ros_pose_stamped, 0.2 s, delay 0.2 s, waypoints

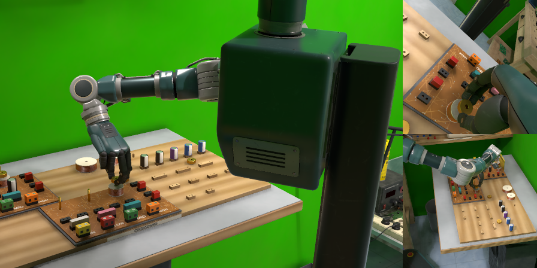R 482 -262 67, 0 1 -100, -88 47 0, 19, tips 15 28 124, 23 63 125, 7 62 125, -10 43 56, -22 41 51. Base. Camera -150 931 705, 31 -88 -36, -94 -35 4
pose: {position: {x: 0.4822, y: -0.2617, z: 0.0671}, orientation: {x: -0.517, y: 0.856, z: 0.003, w: 0.004}}
gripper: {position: 0.0189}
thumb: {thumb_x: 0.0153, thumb_y: 0.0284, thumb_z: 0.1245}
index: {index_x: 0.0233, index_y: 0.0626, index_z: 0.1251}
middle: {middle_x: 0.0067, middle_y: 0.0621, middle_z: 0.1250}
ring: {ring_x: -0.0100, ring_y: 0.0433, ring_z: 0.0561}
little: {little_x: -0.0222, little_y: 0.0414, little_z: 0.0511}
base: {forward: 0.0000, left: 0.0000, turn_left: 0.000}

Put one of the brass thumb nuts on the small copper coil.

pose: {position: {x: 0.4823, y: -0.2620, z: 0.0662}, orientation: {x: -0.514, y: 0.858, z: -0.002, w: 0.000}}
gripper: {position: 0.0046}
thumb: {thumb_x: 0.0153, thumb_y: 0.0383, thumb_z: 0.1216}
index: {index_x: 0.0232, index_y: 0.0585, index_z: 0.1241}
middle: {middle_x: 0.0066, middle_y: 0.0594, middle_z: 0.1243}
ring: {ring_x: -0.0101, ring_y: 0.0435, ring_z: 0.0559}
little: {little_x: -0.0211, little_y: 0.0407, little_z: 0.0528}
base: {forward: -0.0006, left: -0.0002, turn_left: 0.000}
